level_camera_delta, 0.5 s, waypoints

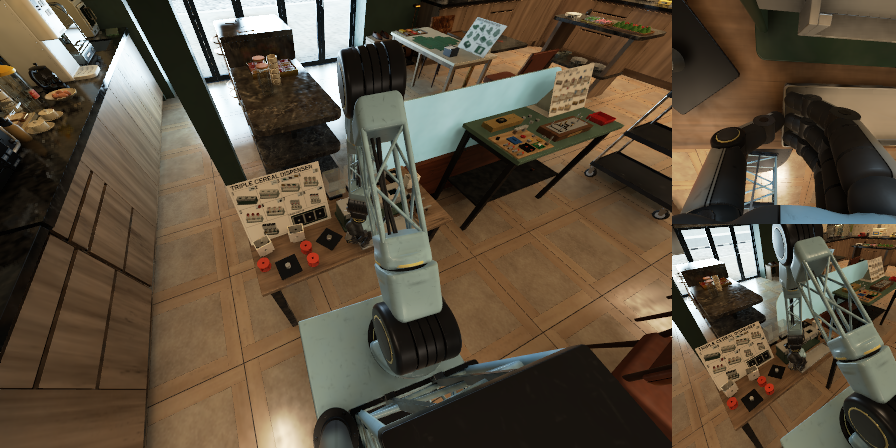R 106 911 582, 5 100 3, 91 -6 40, 0, tips 0 -11 175, 30 9 178, 0 9 178, -30 10 177. Base. Camera 937, 0 80 60, 100 0 0

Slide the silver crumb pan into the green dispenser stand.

R500488498516500509500t500521490i500488495m500488495r500490496 B500500500
